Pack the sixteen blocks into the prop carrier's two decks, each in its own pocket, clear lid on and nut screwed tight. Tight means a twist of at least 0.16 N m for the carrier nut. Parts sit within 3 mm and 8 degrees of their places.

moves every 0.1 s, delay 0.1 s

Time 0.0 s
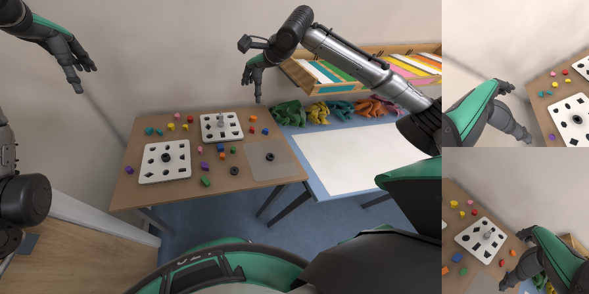C551 R532570374500600499473501596096t515488623i521606624m504606625r487607622l472604602e606544302 L419547349500600500527500404096t515512623i521394624m504394625r487393622l472396602e414565274

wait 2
Ri501500500r500489501l500498501
Ri502500500m501500500r500458494l502476507
Rm502500500r502436467l506446496
Rr503448447l507438468
Ri501500500r502475456l504462454
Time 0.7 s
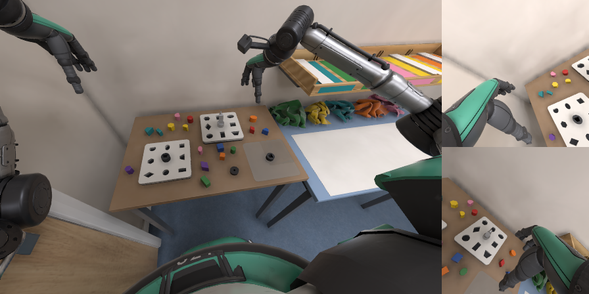C551 R532570374500600499473501596096t515488623i523605624m505606625r488564614l474578609e606544302 L419547349500600500527500404096t515512623i521394624m504394625r487393622l472396602e414565274

Rl502488462
Rl500500484
Rr500501495l501500495
L508495502500503500500
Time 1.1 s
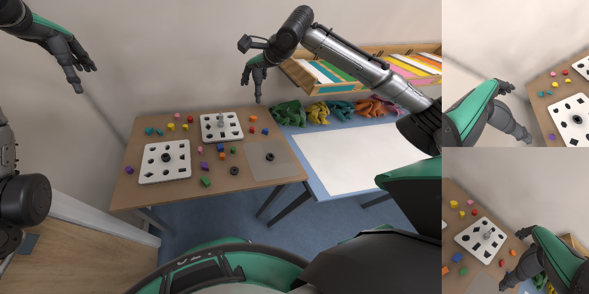C551 R532570374500600499473501596096t515488623i524605624m506606625r490539571l479539562e606544302 L419547349500600500527500404096t515512623i521394624m504394625r487393622l472396602e414565274

L520489506500507500500
Rl500500499 L534488510500512500500
L547492513500517500500e512489512
L553497515500519500500e504486509
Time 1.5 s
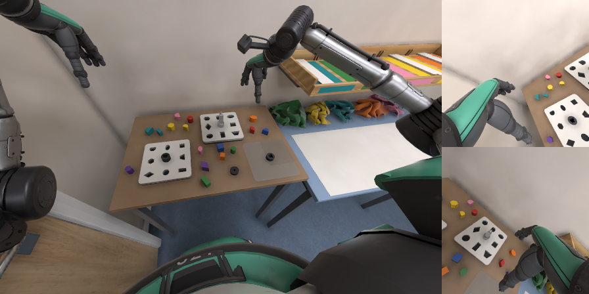C551 R532570374500600499473501596096t515488623i524605624m506606625r490540567l479539560e606544303 L427544351500600500517500401096t515512623i521394624m504394625r487393622l472396602e417562278

L554501516500519500500e499484507
L553505516500519499500e503486507
L553507516501520499500e505486507
L552511515501519499500e503485506
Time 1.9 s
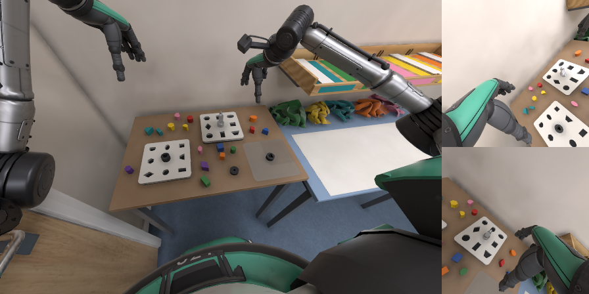C551 R532570374500600499473501596096t515488623i524605624m506606625r490540566l479539560e606544303 L451544357499600499488499401096t515512623i521394624m504394625r487393622l472396602e419555282

L549517514501518499500e501486505
L539521511501514499500e500490503
L524522507500509499500e500499500
L511517504500505499500e500504499
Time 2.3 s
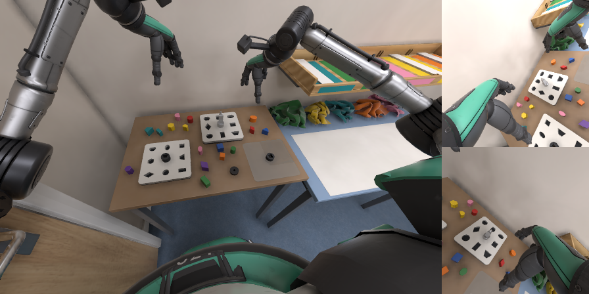C551 R531571374500600499473501596096t515488623i524605624m506606625r490540566l479539560e606544302 L471551363499600500463499407096t515512623i521394624m504394625r487393622l472396602e420550284

L504508501
hold
hold
hold
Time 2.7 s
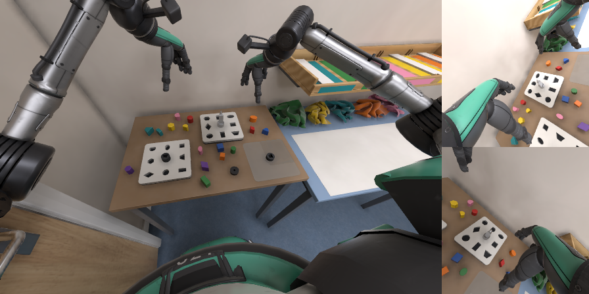C551 R532570374500600499473501596096t515488623i524605624m506606625r490540566l479539560e606544302 L474555364499600500459500409096t515512623i521394624m504394625r487393622l472396602e421550284

L500500500e506508500
Le518518502
Le526522503
Le530521503
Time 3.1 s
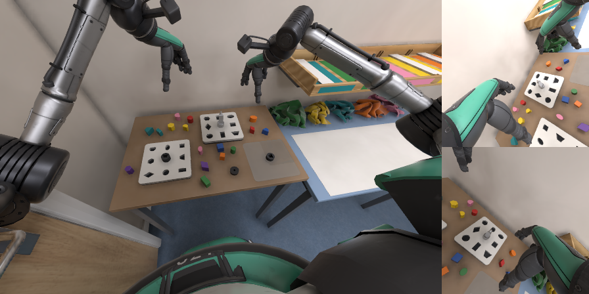C551 R532570374500600499473501596096t515488623i524605624m506606625r490540566l479539560e606544303 L474555364500600500459500409096t515512623i521394624m504394625r487393622l472396602e424554285

Le532519502
Le533517501
L501501499e534514500
Le527509500
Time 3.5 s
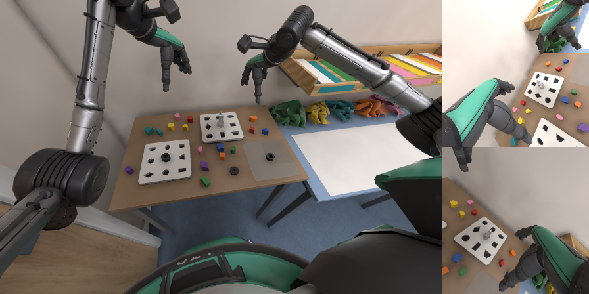C551 R532570374500600499473501596096t515488623i524605624m506606625r490540566l479539560e606544302 L474555364500600500459500409096t515512623i521394624m504394625r487393622l472396602e437562285

hold
hold
L499499500
hold
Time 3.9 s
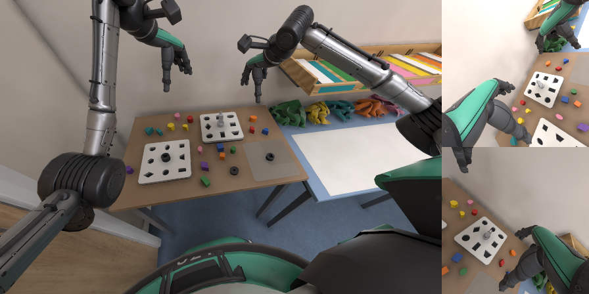C551 R532570374500600499473501596096t515488623i524605624m506606625r490540566l479539560e606544302 L474555364500600500459500409096t515512623i521394624m504394625r487393622l472396602e444565285

L499499500
L490496496500493500500e490500498
L477493491500485500500e476501496
L463502486500477500500e461505489
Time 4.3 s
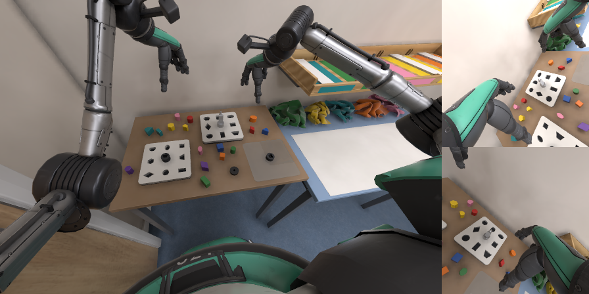C551 R531571374500600499473501596096t515488623i524605624m506606625r490540566l479539560e606544302 L471555363500600500466500406096t515512623i521394624m504394625r487393622l472396602e442565285

R499499499 L454516483500471500500e450510481
L454528483500470500500e448511474
L459538484499473500500e462517472
L468545487499479500500e479524472
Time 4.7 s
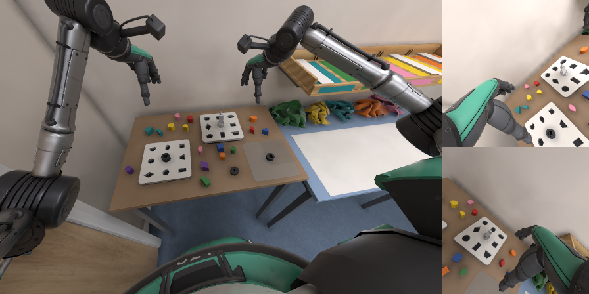C551 R532570374500600499473501596096t515488623i524605624m506606625r490540566l479539560e606544303 L453563357500600501507501400096t515512623i521394624m504394625r487393622l472396602e423568278

L476550491500484500500e489527472
L486543495500490500500
L499499499500500500500
hold
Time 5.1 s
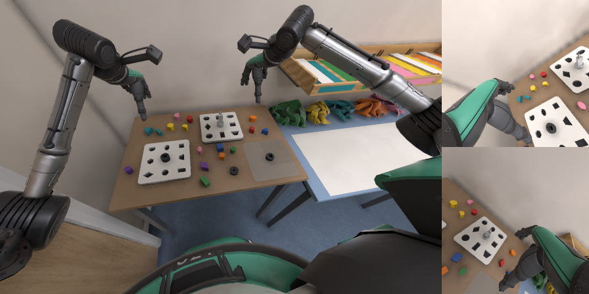C551 R531570374500600499473501596096t515488623i524605624m506606625r490540566l479539560e606544302 L446573354500600500520500402096t515512623i521394624m504394625r487393622l472396602e417574270

hold
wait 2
B500499500
B503489500
B506474500
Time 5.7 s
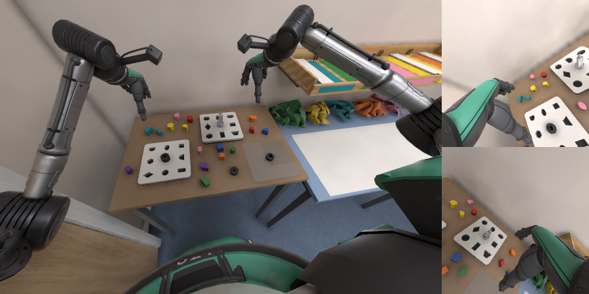C551 R532570374500600499473501596096t515488623i524605624m506606625r490540566l479539560e606544302 L446572354500600500521500402096t515512623i521394624m504394625r487393622l472396602e417575270

B509462500
B511458500
B510461500
B507473500
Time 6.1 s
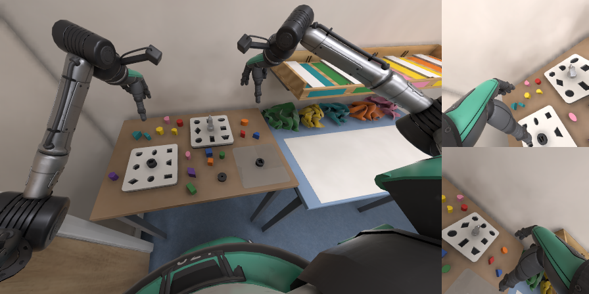C551 R531570374500600499473501596096t515488623i524605624m506606625r490540566l479539560e603544301 L446573354500600500520500402096t515512623i521394624m504394625r487393622l472396602e414575268

hold
hold
hold
hold
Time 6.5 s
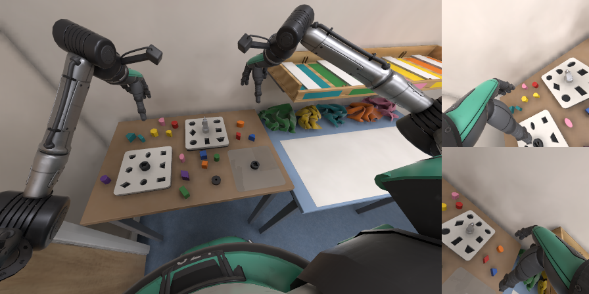C551 R532570374500600499473501596096t515488623i524605624m506606625r490540566l479539560e607544303 L447572354500600500520500402096t515512623i521394624m504394625r487393622l472396602e418574271

hold
hold
hold
hold
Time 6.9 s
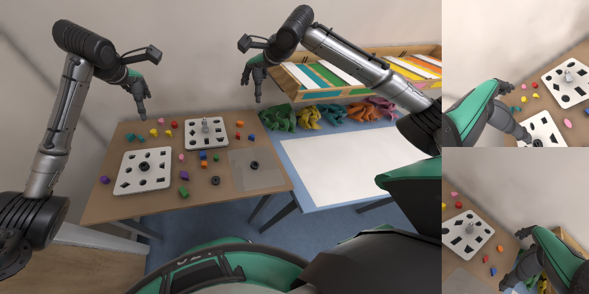C551 R531571374500600499473501596096t515488623i524605624m506606625r490540566l479539560e605544302 L446573354500600500520500402096t515512623i521394624m504394625r487393622l472396602e416574270

hold
hold
hold
L501501501
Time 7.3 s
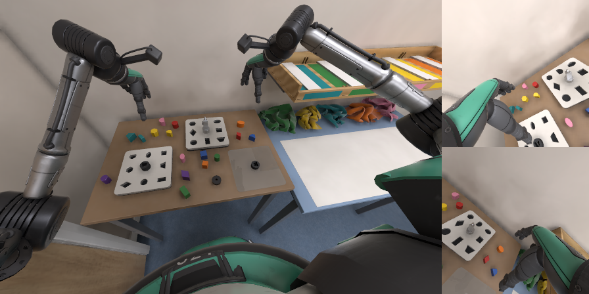C551 R532570374500600499473501596096t515488623i524605624m506606625r490540566l479539560e606544303 L446572354500600500520500402096t515512623i521394624m504394625r487393622l472396602e418574270

L499505501501501500500
L498509502502503500500
L497514504503504499500
L497518505504505499500
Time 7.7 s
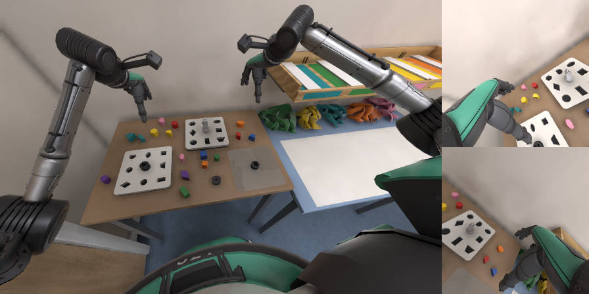C551 R532570374500600499473501596096t515488623i524605624m506606625r490540566l479539560e606544303 L446575355500600502518502402096t515512623i521394624m504394625r487393622l472396602e417576269

L498522505505506499500e492510484
L498525505506507499500e490510481
L497529504507508499500e490512478
L496532502508509499500e490514474
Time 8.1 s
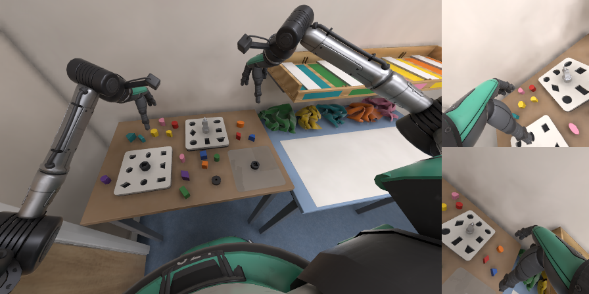C551 R531570374500600499473501596096t515488623i524605624m506606625r490540566l479539560e606544302 L445586358502600510508509401096t515512623i521394624m504394625r487393622l472396602e414580262

L497534500509510499500e490514471
L497536497510510498500e489512468
L498537493510510498500e489511465
L498537489511510499500e489509463
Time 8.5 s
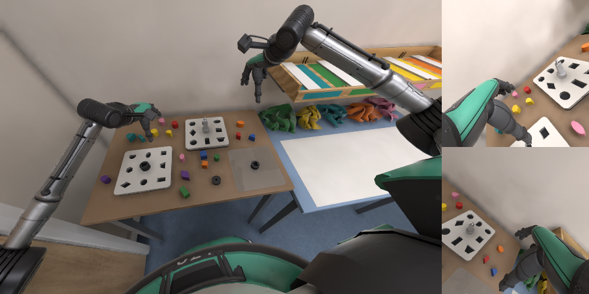C551 R532570374500600499473501596096t515488623i524605624m506606625r490540566l479539560e606544302 L444601358507597522494523403096t515512623i521394624m504394625r487393622l472396602e409585250

L497536485513510499500e488507460
L494535478514510498500e487503458
L496495496500499500500 B500500500
L497490497 B500501499
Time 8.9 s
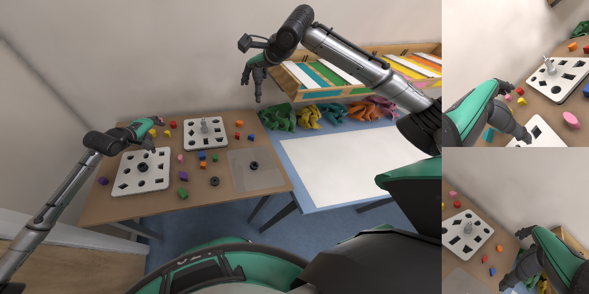C552 R531571373500600498473501596096t515488623i524605624m506606625r490540566l479539560e605544301 L444611354511594533484534407096t515512623i521394624m504394625r487393622l472396602e404588236

hold
hold
L495503502499500500500
L497501501 B500500500
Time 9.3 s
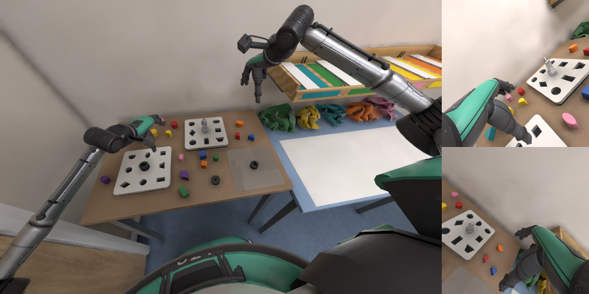C551 R531570374500600499473501596096t515488623i524605624m506606625r490540566l479539560e605544303 L445609355510594532486533407096t515512623i521394624m504394625r487393622l472396602e405588240

Le504503499
L497500501e508506498
L497501500e508507498
Le505505499
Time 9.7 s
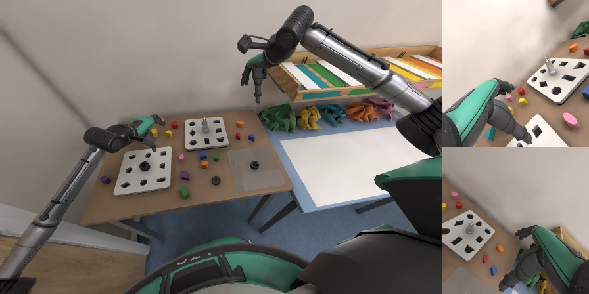C551 R532570374500600499473501596096t515488623i524605624m506606625r490540566l479539560e606544302 L445609355510594531486533407096t515512623i521394624m504394625r487393622l472396602e408590239

hold
hold
hold
hold
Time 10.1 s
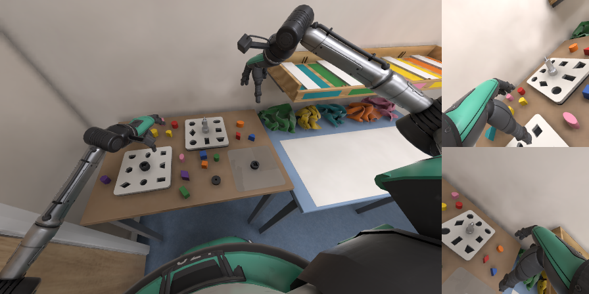C551 R531570374500600499473501596096t515488623i524605624m506606625r490540566l479539560e606544303 L445609355510594531486533407096t515512623i521394624m504394625r487393622l472396602e409591239

Le509506499
Le521514499
Le528517499
Le530516499
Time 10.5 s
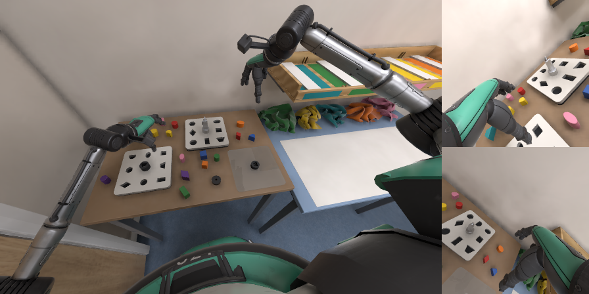C551 R532570374500600499473501596096t515488623i524605624m506606625r490540566l479539560e606544303 L445609355510594531486533407096t515512623i521394624m504394625r487393622l472396602e414593239

L501500500e530513500
Le520508500
hold
hold
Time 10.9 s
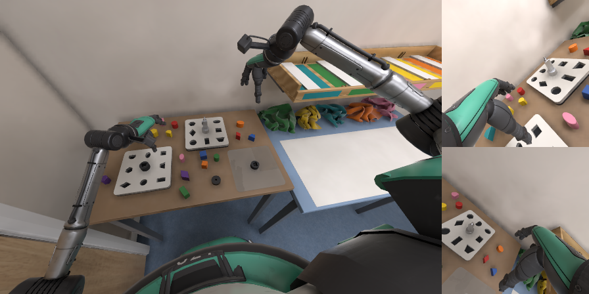C551 R532570374500600499473501596096t515488623i524605624m506606625r490540566l479539560e606544303 L445609355510594531486533407096t515512623i521394624m504394625r487393622l472396602e425599239

hold
hold
B500499507
B498496521
B497492536
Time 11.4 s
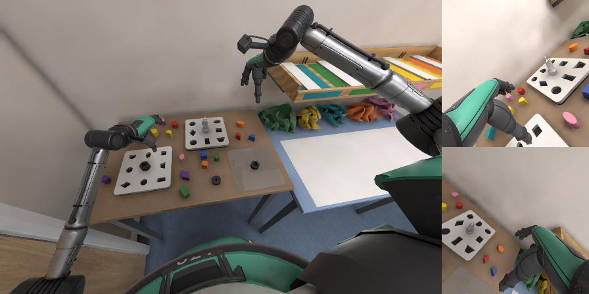C551 R532570374500600499473501596096t515488623i524605624m506606625r490540566l479539560e606544303 L445609355510594531486533407096t515512623i521394624m504394625r487393622l472396602e425599239

L500499499 B496488549
B495485560
B494484568
B494484571
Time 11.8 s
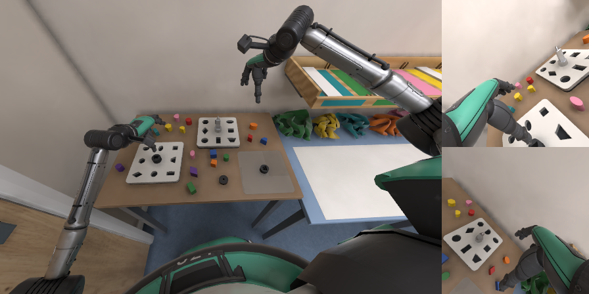C551 R532570374500600499473501596096t515488623i524605624m506606625r490540566l479539560e606544303 L445609355510594531486533407096t515512623i521394624m504394625r487393622l472396602e425599239

B494484570
B495485565
B495487556
B496490543
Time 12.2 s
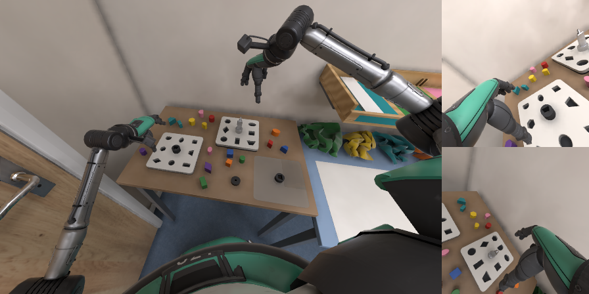C551 R532570374500600499473501596096t515488623i524605624m506606625r490540566l479539560e606544303 L445609355510594532486533407096t515512623i521394624m504394625r487393622l472396602e425599239

B497493529
B499497514
hold
hold
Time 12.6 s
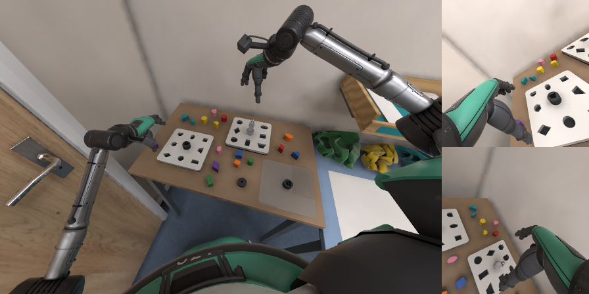C551 R531570374500600499473501596096t515488623i524605624m506606625r490540566l479539560e606544303 L445609355510594532486533407096t515512623i521394624m504394625r487393622l472396602e425599239

hold
hold
L497500490498499501500t500498501i500502501m500502500r500502500l500501501
L493501480495498501500t500493501i500507501m500508500r500508500l500505503
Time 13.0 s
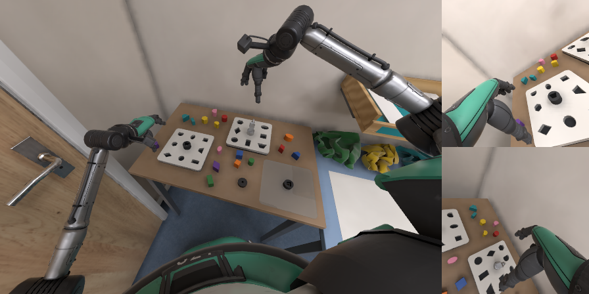C551 R532570374500600499473501596096t515488623i524605624m506606625r490540566l479539560e606544303 L445609355510594531486533407096t515512623i521394624m504394625r487393622l472396602e425599239

L488501469493497501500t500489501i500511501m500512500r500512500l500508504
L485501461491496502500t500488500i500513500m500512500r500512500l500508504
L484502455489496503500t500488500i500511500m500512500r500512500l500508504
L483503452488496503500t500488500i500512500m500512500r500512500l500507503
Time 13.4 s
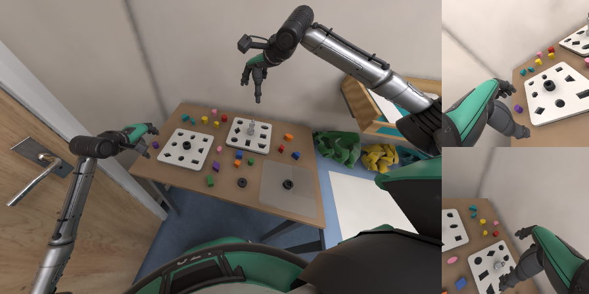C551 R532570374500600499473501596096t515488623i524605624m506606625r490540566l479539560e606544302 L440610343507597523489523403081t515501624i521406625m504405625r488405622l472403606e422600231

L482504451488495503500t500486500i500512500m500512500r500512500l501510502
L483506452489495502500t500487500i500512500m500512500r500512500l500512501
L485512454490497502500t500495500i500502500m500501500r500506500l500509500
L488519456492500502500t501482497i500509499m500505499r500505500l500507500
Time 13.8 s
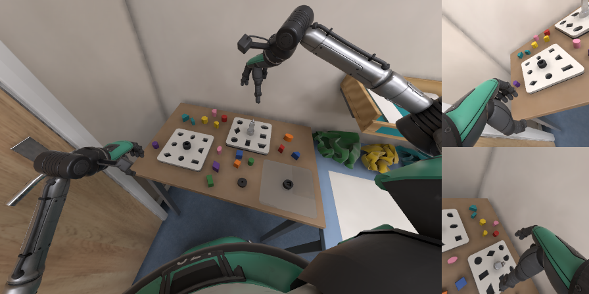C551 R532570374500600499473501596096t515488623i524605624m506606625r490540566l479539560e606544302 L432612321502600507496508400051t515486624i521421625m504420625r488420622l473416609e417598217

L491528459495503501500t500499500i500503500m500504500r500503500l500501500
L493535462498505500500t500499500m500505500l500503500e505490452
L495539464499506500500t500496500i500504500m500502500
L497541466500506500500t500502500i500499500m500501500
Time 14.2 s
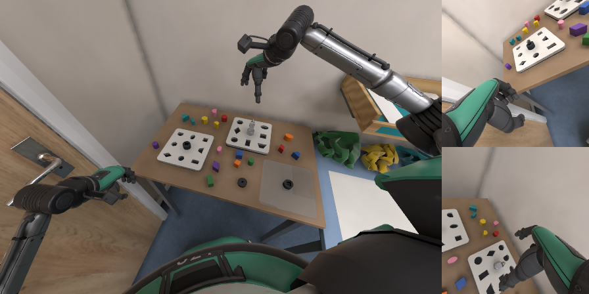C551 R532570374500600499473501596096t515488623i524605624m506606625r490540566l479539560e606544303 L428623303500600500493500400039t515479624i521426625m504425625r488425622l473421609e416594198

L499543468500505500500i500499500
L502545470500504500500t499505501
L504546472500503500500
L506547473499502500500
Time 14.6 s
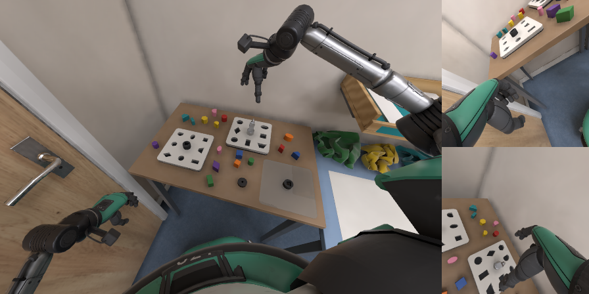C551 R532570374500600499473501596096t515488623i524605624m506606625r490540566l479539560e606544303 L427642289500600500485500401039t515480624i521426625m504426625r488425622l473423609e419588182

L507548474499502500500
L507547475500502500500
L506544477500502500500
L506540478500502500500
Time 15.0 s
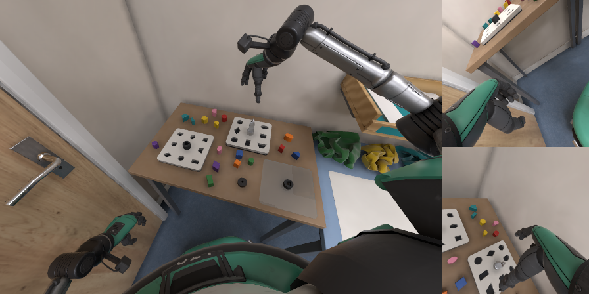C551 R532570374500600499473501596096t515488623i524605624m506606625r490540566l479539560e606544303 L430662278500600500482500402040t515481625i521426625m504426625r488425622l473423609e423585176

L505532483
L503524487500501501500
L502512493
L500503498500501500500
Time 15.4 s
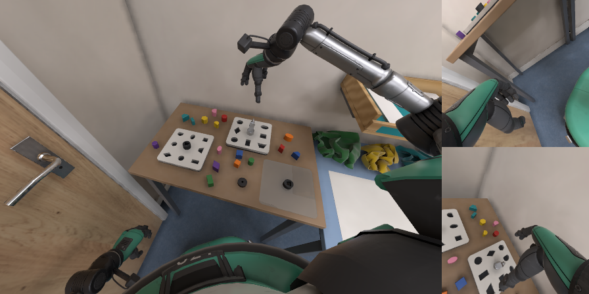C551 R532570374500600499473501596096t515488623i524605624m506606625r490540566l479539560e606544303 L432677270500600500480500402040t515481625i521426625m504426625r488425622l473423609e424585175

hold
hold
hold
B506503499
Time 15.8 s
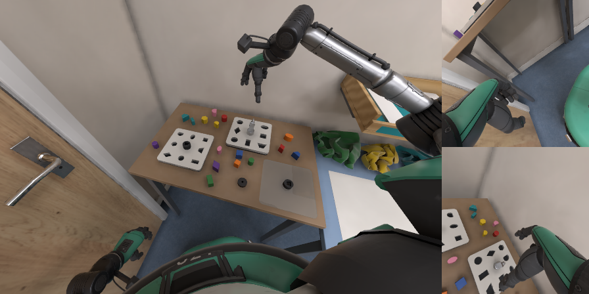C551 R532570374500600499473501596096t515488623i524605624m506606625r490540566l479539560e606544303 L432678270500600500479500402040t515481625i521426625m504426625r488425622l473423609e423585176

B515509495
B524516491
B531520489
B536522488
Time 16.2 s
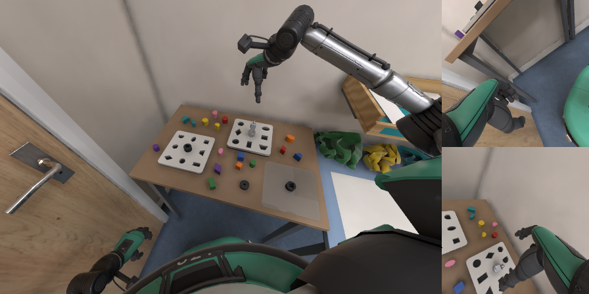C551 R531570374500600499473500596096t515488623i524605624m506606625r490540566l479539560e605544303 L432677270499600500479500402040t515481625i521426625m504426625r488425622l473423609e422585176

B537523487
B533521488
B527517490
B519512493
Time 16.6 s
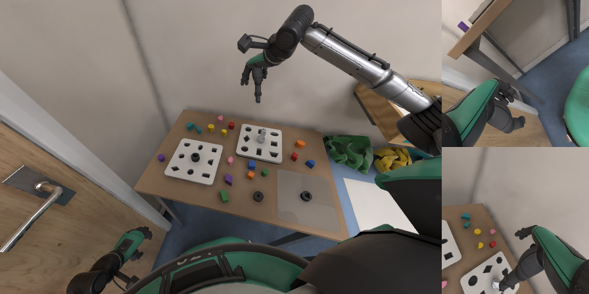C551 R532570373500600499473501596096t515488623i524605624m506606625r490540566l479539560e607544302 L433678270500600499479500402040t515481625i521426625m504426625r488425622l473423609e423585175

hold
hold
hold
hold
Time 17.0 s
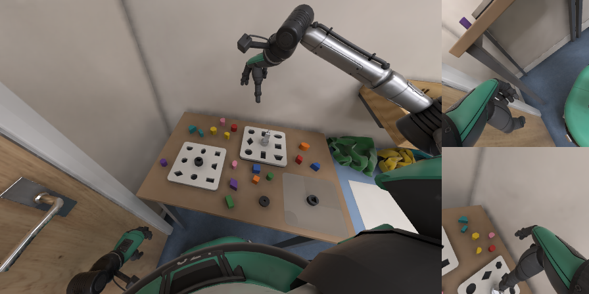C551 R532570373500600499473501596096t515488623i524605624m506606625r490540566l479539560e607544302 L433678270500600499479499402040t515481625i521426625m504426625r488425622l473423609e423585175

hold
L499501501
hold
hold
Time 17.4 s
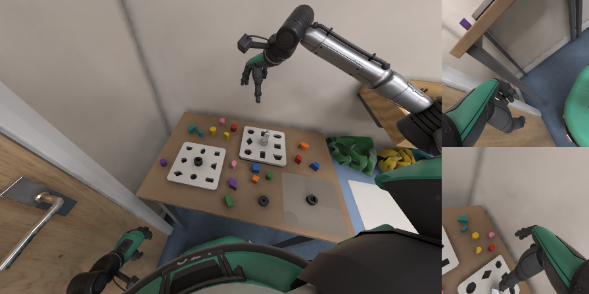C551 R532570374500600499473501596096t515488623i524605624m506606625r490540566l479539560e606544302 L433678270500600500479500402040t515481625i521426625m504426625r488425622l473423609e423585175

hold
hold
R489497504500499500500t500502501i500495501m500498500
R478497509500498500500t500507501i500489501m500492500
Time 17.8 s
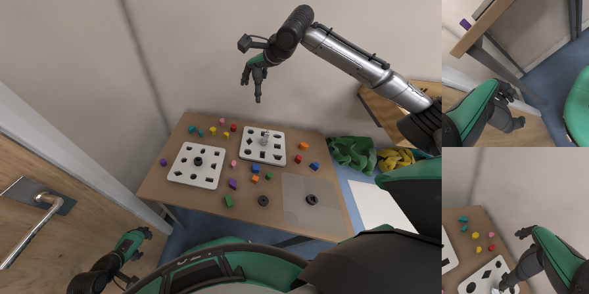C551 R531570374500600499473501596096t515488623i524605624m506606625r490540566l479539560e606544303 L432678270500600500479500402040t515481625i521426625m504426625r488425622l473423609e423585176

R466508513500497500500t500511501i500486501m500488500
R459521516500497500500t500512501i500488500m500488500
R458530516501497500500t500512500i500489500m500488500
R461537514501497500500t500512500i500489500m500488500
